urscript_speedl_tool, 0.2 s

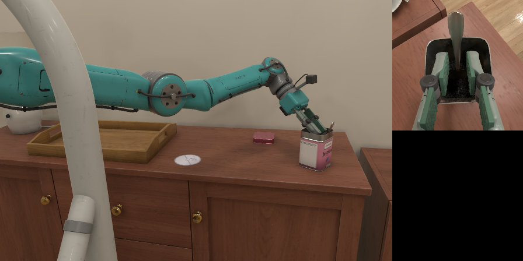R 343 322 922, 50 67 -55, -74 0 -68, 21. Camera 437, -1 32 95, 100 4 0

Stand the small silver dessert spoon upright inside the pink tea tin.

speedl(in_tool([0.020, 0.002, -0.130, 0.00, 0.00, 0.00]), a=5)
rq_move(200)
